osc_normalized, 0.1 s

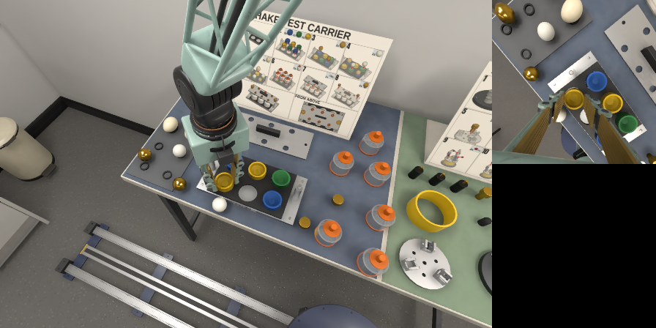R 591 -315 46, 0 0 -100, -71 -71 0, 50. Base. Camera 404 -31 680, 20 -47 -86, -92 -39 0

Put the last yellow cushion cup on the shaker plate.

[-0.001, -0.001, -0.010, 0.000, 0.000, 0.000, 0.49, 0.000, 0.000, 0.000]
